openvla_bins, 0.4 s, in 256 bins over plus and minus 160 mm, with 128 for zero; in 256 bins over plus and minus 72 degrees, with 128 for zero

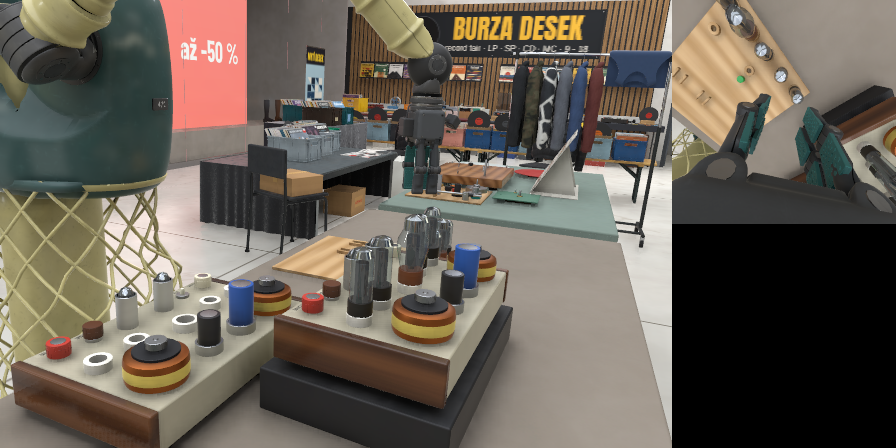R 171 -84 1086, -5 97 25, 20 25 -95, 45. Base. Camera 409, 4 -97 -25

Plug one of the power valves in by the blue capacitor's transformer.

162 131 178 130 79 115 104 128 128 128
